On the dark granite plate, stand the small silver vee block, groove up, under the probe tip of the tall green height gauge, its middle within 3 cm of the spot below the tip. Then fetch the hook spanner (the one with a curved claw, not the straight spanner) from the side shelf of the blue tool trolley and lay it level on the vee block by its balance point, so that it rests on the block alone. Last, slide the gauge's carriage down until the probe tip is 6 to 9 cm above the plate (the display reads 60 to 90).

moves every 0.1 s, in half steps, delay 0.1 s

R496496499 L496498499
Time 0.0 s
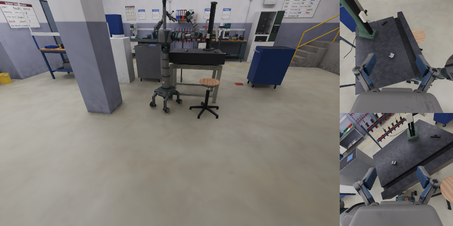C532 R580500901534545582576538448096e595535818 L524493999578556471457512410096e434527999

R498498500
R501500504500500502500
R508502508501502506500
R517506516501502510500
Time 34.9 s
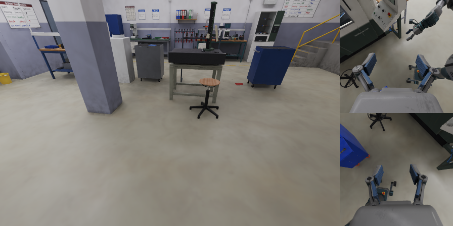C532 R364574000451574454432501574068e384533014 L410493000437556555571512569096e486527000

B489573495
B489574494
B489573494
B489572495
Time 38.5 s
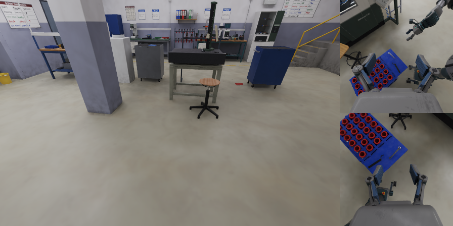C532 R465574000448574458439501579068e494534000 L505495000442556559576512563096e577528000

L495580503501494496495
L493594504501492496500
L493602504500490498497
L495602503500490498500
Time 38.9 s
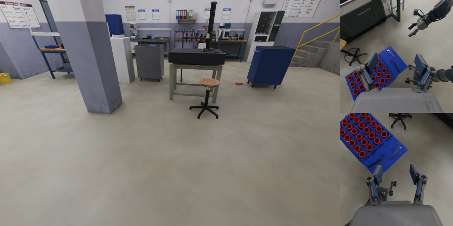C532 R465574000448574458438501579068e494534000 L503512000440557556573510568091e581537000

L495602503501492496500
L493602504501492496500
L493604504499490496495
L493604504499490496500
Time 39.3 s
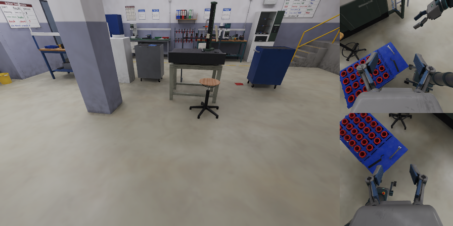C532 R465574000448574458439501579068e494534000 L500536000437558552568509573088e588549000

L493602504501490496500
L493602504501490496500e517538502
L493602504499490496495e517538502
L493602504499490496500e508542508
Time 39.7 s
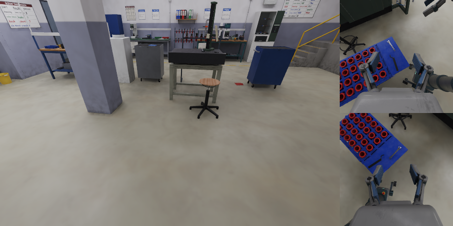C532 R465574000448574458439501579068e494534000 L498560000435560547562506578083e592559000

L491602504499490496500e506544509
L491602506501490496500
L493600504501490496495
L493602504500490498500
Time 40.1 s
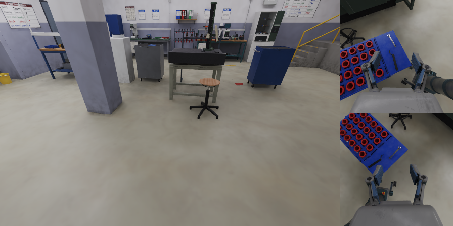C532 R465574000448574458439501579068e494534000 L495583000434563542556504582078e595568000

L491602504500490498500
L491602504499490496500
L491602504499488496495e498548523
L491604504499488496500
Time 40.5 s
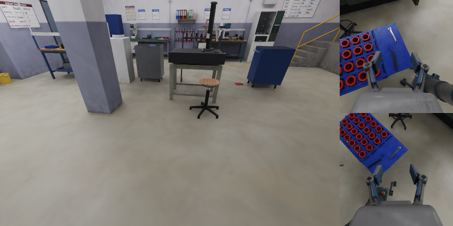C532 R465574000448574458439501579068e494534000 L492607000433565537551503586073e595580000

L490602502499490496500
L490604502501490496500
L490604502501488498495
L490604502500488498500e495550538
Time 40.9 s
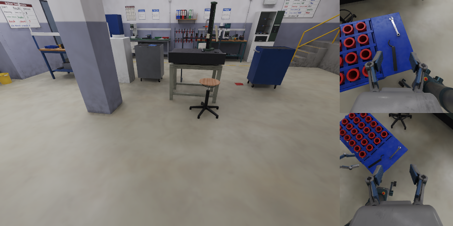C532 R465574000448574458439501579068e494534000 L490631000433567532544501590068e595591000

L490602502499490496500e491544537
L490594502499490496500e491544539
L492586502500490498497e492542541
L494566501500492498500e494530533
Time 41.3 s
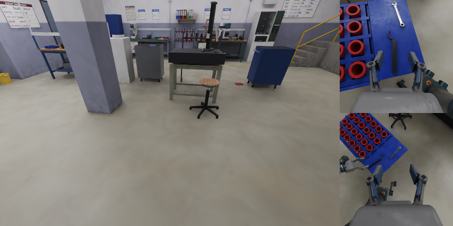C532 R465574000448574458439501579068e494534000 L487654000432569527537500593063e594602000

L496544499500494498500e493520522
L498520499
hold
hold
